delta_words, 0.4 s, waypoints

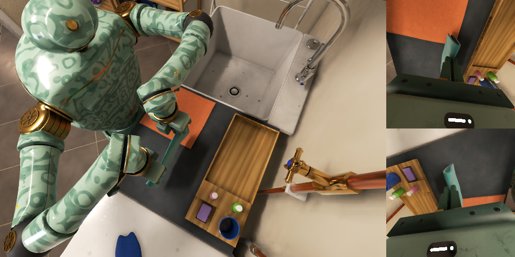R -134 585 76, 10 99 -6, -88 12 47, 4. L -68 584 211, 12 99 -6, 88 -13 -46, 4. Base. Camera 745, -3 94 35, 100 3 0

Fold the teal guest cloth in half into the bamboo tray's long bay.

R right 99 up 11 away 31 tipnear 3 ccw 1 tipright 6 close 1 L right 97 up 13 away 33 tipnear 3 tipright 6 close 1 B500500500
